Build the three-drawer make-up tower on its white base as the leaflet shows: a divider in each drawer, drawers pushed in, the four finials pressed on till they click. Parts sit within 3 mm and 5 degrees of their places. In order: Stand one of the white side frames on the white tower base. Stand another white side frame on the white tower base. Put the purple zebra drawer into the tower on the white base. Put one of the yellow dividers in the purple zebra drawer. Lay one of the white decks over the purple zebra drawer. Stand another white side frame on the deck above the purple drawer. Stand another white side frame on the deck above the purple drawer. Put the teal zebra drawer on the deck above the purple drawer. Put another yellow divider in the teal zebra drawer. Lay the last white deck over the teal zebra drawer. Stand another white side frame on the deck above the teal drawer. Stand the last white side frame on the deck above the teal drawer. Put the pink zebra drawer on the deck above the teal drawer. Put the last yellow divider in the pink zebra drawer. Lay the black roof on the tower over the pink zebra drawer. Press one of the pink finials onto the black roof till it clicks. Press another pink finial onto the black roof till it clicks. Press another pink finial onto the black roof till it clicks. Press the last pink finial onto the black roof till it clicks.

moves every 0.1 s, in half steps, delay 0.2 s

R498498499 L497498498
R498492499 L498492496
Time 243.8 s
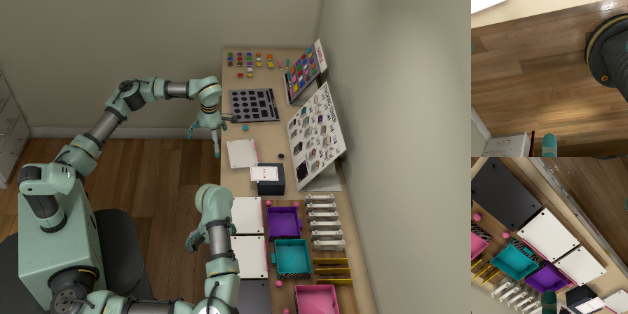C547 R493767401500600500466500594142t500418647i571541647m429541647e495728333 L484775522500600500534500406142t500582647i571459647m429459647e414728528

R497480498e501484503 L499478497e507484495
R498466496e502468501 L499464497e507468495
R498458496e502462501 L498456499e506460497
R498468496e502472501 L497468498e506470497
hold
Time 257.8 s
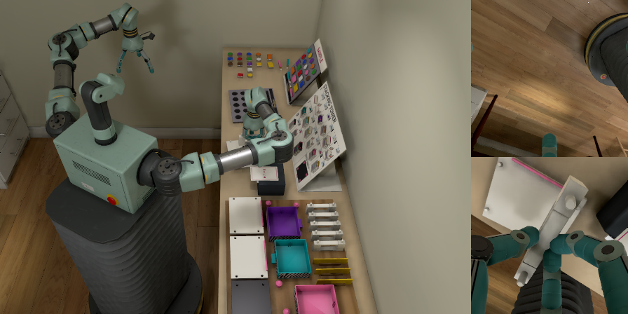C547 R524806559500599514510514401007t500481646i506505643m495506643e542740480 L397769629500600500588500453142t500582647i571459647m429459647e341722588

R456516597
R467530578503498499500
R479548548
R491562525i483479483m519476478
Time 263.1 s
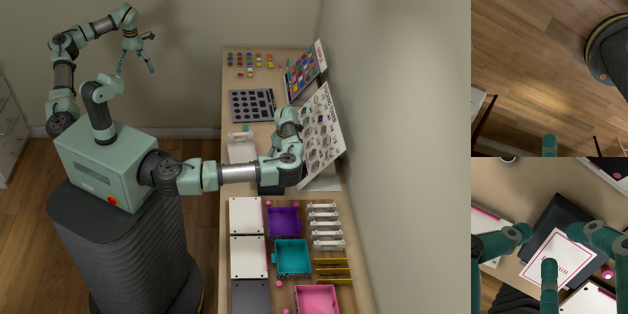C547 R555810533501599513507512401037t500473646i523513646m477513646e547743456 L397769629500600500588500453142t500582647i571459647m429459647e341722588

R582488397497502501500e496494442
R581492399497502501500
R581498399497502501500
R580508401497502501500
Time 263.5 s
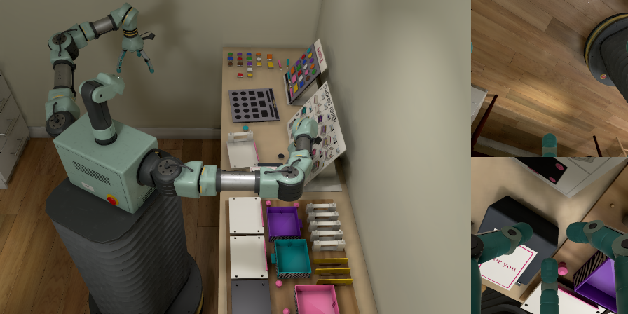C547 R570808515500599511506511401037t500473646i523513646m477513646e546742442 L397769629500600500588500453142t500582647i571459647m429459647e341722588

R579520402
R572538407497502501500
R563548418498502499500
R544554442
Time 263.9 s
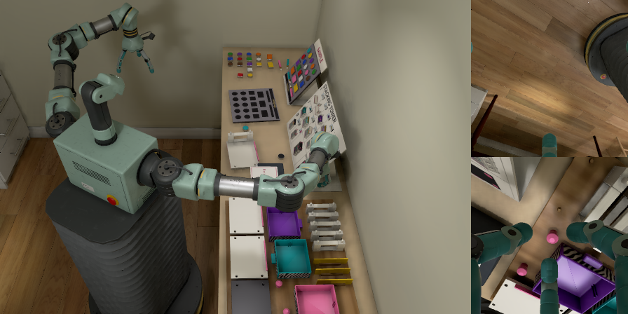C547 R585810498499599510505510401037t500473646i523513646m477513646e545744434 L397769629500600500588500453142t500582647i571459647m429459647e341722588

R526550467498502499500
R508534486
R500514496
hold
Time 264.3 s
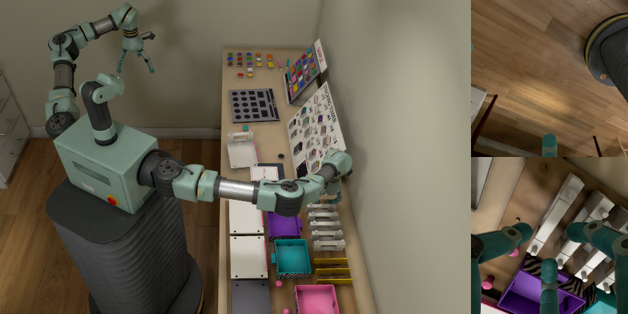C547 R595819487499600509503509400037t500473646i523513646m477513646e545747432 L397769629500600500588500453142t500582647i571459647m429459647e341722588

hold
hold
hold
hold
R496496500
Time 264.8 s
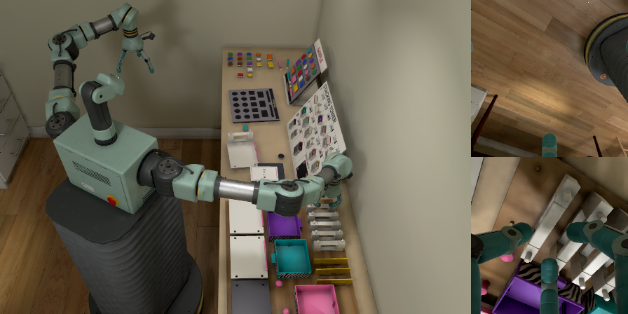C547 R595822486499600509503509400037t500473646i523513646m477513646e545747433 L397769629500600500588500453142t500582647i571459647m429459647e341722588

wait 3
R495510501
R495526501499498497500
R495534501
R495532501
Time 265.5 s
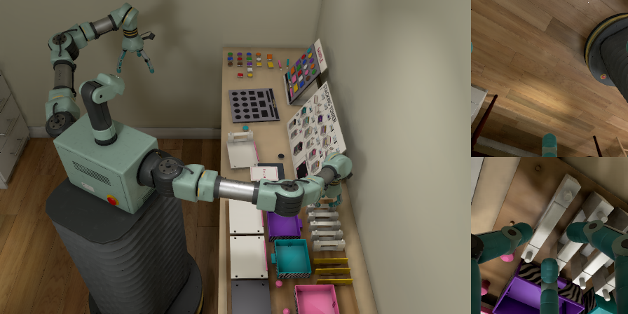C547 R595822486499600509503509400037t500473646i523513646m477513646e545748433 L397769629500600500588500453142t500582647i571459647m429459647e341722588

R496528500
R496524500
R497514498
hold
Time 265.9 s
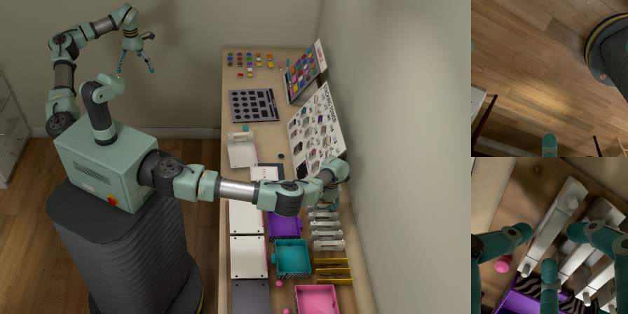C547 R594829487500600508504508400037t500473646i523513646m477513646e545749434 L397769629500600500588500453142t500582647i571459647m429459647e341722588

hold
hold
Rt500504500i497498500m504498500
hold
Ri497498500m504498500
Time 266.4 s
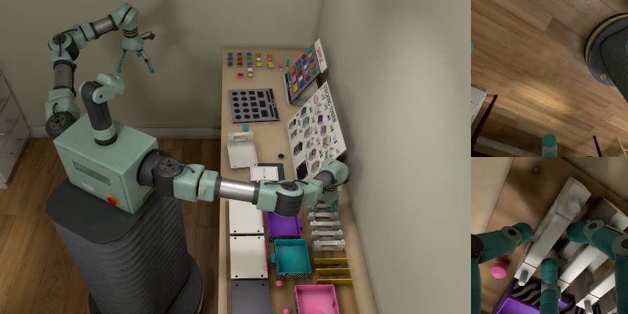C547 R594831487500600508504508400037t500473646i523513646m477513646e545750434 L397769629500600500588500453142t500582647i571459647m429459647e341722588

Rt500504500i496498500m504498500
Rm504498500
Rt500504500i496498500m504498500
Rt500504500i496498500m504497500
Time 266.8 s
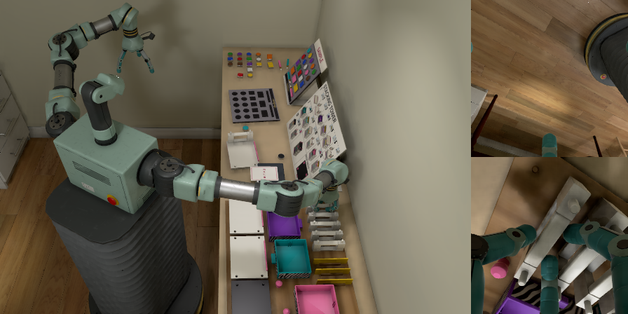C547 R594831487500600508504508400029t500478646i520511646m481511646e545750434 L397769629500600500588500453142t500582647i571459647m429459647e341722588

Rt500499500m502499500
R498492499i496497500m499500500
R498482499i496497500
R498466499i496497500
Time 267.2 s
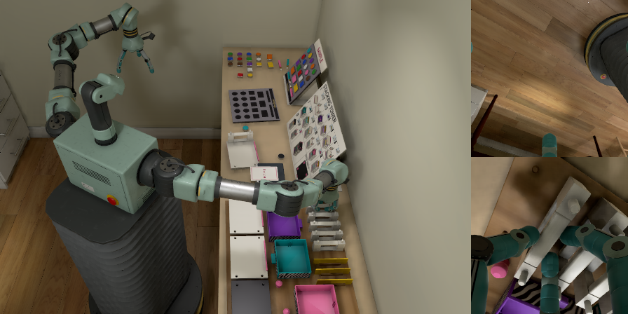C547 R594831487500600508504508400023t500480647i517510647m484510647e545750434 L397769629500600500588500453142t500582647i571459647m429459647e341722588

R496450500t500501500i499499499m502499499
R496430500t500513495i485491491m517490491
R496412500t500524487i473484478m530482479
R493406505t500531481i466480469m534480471
